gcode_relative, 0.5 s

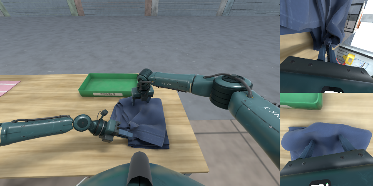R 570 -5 861, 18 9 -98, 26 -96 -4, 79. L 361 50 858, 3 -82 -57, -11 -57 82, 8. Base. Head 0 42. Camera 113 0 1347, 74 0 -67, 0 -100 0

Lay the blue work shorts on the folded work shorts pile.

T2 G91 G1 X-10.5 Y-10.4 Z-1.6 A-0.6 B1.3 C1.9 S5.0
